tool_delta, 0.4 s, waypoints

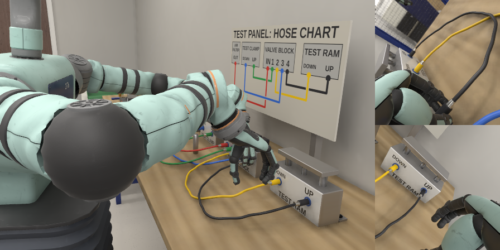R 126 270 557, 0 100 0, 99 0 17, 44, tips 13 11 104, 20 68 105, 6 68 105. L 175 362 866, 7 100 3, -31 0 95, 11, tips 12 -26 105, 20 -50 106, 5 -50 105. Base. Camera 411, 0 27 96, 100 0 0

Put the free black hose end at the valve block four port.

R500499499500500500501t500500500i500500500m500500500 L517500501501497497508t500505500i500495499m500495500 B500500500
